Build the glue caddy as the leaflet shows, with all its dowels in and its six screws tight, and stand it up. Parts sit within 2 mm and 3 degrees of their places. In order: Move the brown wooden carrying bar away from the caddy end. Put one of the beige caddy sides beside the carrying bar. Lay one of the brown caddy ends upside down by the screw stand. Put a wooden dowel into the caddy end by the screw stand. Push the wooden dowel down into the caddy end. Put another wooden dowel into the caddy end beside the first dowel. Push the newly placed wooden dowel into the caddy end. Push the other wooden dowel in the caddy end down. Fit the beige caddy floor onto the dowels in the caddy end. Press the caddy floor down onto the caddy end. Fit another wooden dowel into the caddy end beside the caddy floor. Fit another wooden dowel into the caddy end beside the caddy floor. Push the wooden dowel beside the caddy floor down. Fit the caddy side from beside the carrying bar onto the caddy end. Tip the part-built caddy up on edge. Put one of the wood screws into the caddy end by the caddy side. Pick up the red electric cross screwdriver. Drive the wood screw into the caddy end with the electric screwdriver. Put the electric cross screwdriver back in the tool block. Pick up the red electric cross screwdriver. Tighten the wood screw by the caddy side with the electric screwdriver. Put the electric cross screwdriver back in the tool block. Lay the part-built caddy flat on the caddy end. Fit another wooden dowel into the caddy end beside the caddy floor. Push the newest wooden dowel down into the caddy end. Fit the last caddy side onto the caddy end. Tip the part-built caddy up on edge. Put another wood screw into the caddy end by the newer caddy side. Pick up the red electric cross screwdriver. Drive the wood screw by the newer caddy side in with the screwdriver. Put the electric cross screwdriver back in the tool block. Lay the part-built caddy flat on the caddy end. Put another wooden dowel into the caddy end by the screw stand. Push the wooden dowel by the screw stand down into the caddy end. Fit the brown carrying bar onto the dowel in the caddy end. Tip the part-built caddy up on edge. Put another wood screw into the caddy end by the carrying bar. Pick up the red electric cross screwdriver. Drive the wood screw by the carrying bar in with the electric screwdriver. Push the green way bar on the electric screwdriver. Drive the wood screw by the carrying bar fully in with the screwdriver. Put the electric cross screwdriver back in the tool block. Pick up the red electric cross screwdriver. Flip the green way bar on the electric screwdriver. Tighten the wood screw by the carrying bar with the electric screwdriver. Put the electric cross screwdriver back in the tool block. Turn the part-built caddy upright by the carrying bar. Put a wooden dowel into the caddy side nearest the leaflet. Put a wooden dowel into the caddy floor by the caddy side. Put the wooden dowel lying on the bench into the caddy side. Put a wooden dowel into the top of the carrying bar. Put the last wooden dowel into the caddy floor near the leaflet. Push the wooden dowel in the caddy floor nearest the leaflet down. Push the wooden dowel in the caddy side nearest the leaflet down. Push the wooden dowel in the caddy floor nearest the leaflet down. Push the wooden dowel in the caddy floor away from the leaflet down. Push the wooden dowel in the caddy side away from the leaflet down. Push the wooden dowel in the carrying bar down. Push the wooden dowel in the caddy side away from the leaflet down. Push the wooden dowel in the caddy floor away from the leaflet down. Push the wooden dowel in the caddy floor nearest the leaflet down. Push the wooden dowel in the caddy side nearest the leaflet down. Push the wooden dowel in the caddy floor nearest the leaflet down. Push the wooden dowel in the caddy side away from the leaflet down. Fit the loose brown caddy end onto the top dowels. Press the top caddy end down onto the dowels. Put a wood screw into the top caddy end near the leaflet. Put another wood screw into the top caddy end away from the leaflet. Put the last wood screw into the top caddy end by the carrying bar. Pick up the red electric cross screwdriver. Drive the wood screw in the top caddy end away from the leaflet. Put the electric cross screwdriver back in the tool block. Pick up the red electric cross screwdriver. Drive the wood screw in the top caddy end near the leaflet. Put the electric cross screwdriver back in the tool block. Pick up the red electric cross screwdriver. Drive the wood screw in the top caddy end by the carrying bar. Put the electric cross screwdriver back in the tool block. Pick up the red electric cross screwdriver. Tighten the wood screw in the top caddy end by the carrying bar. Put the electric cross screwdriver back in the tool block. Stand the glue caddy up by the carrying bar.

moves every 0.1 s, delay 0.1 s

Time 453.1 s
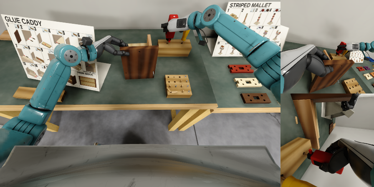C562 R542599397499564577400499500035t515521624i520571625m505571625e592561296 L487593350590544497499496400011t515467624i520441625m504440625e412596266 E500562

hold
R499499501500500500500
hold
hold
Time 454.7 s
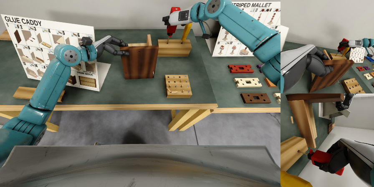C562 R542591397500564576400500500035t514520624i516570625m503570625e593556297 L487593350590544497499496400011t515467624i520441625m504440625e412596266 E500562

R500492500
R500493501
R500495501
R500497500
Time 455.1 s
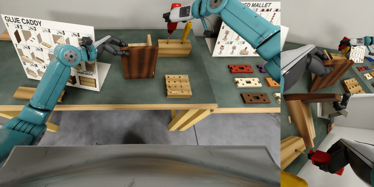C562 R542588397500564576400500500035t514520624i516570625m503570625e594555297 L487593350590544497499496400011t515467624i520441625m504440625e412596266 E500562

R500498500
hold
Rt504548478i504467487
hold
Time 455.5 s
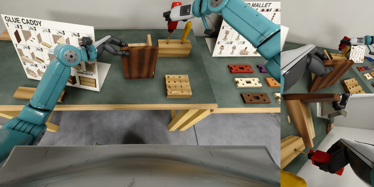C562 R542587397500564576400500500035t514520624i516570625m503570625e594555297 L487593350590544497499496400011t515467624i520441625m504440625e412596266 E500562

hold
R500498500
R500496500
R500493500
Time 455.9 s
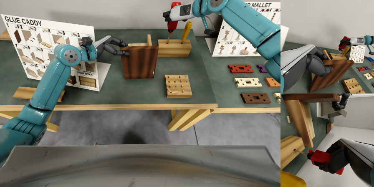C562 R542586397500564577400499500035t514520624i519570625m504571625e594554297 L487593350590544497499496400011t515467624i520441625m504440625e412596266 E500562

R500491501
R501489501
R500489500
R500491500e503493501
